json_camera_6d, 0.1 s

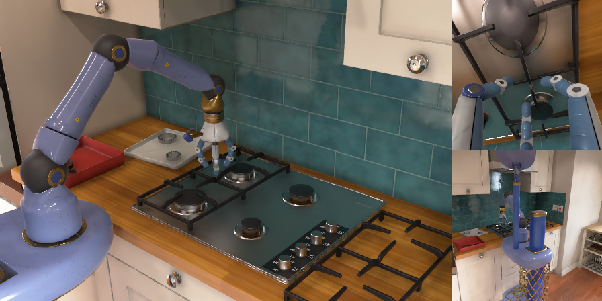R -29 44 1798, 3 91 42, -3 -42 91, 54, tips 0 -35 147, 31 17 146, -31 18 147. Base. Camera 882, -3 -91 -42
{"arm": {"position": [-0.029, 0.044, 1.798], "rotation": [-0.999, 0.045, -0.016, -0.034, -0.419, 0.907], "gripper": 0.054, "thumb": [0.000, -0.035, 0.147], "index": [0.031, 0.017, 0.146], "middle": [-0.031, 0.018, 0.147]}, "base": [0.000, 0.000, 0.000]}

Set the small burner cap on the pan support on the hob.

{"arm": {"position": [-0.027, 0.047, 1.793], "rotation": [-0.999, 0.041, -0.009, -0.025, -0.420, 0.907], "gripper": 0.057, "thumb": [0.000, -0.038, 0.147], "index": [0.033, 0.019, 0.146], "middle": [-0.033, 0.019, 0.147]}, "base": [0.000, 0.000, 0.000]}
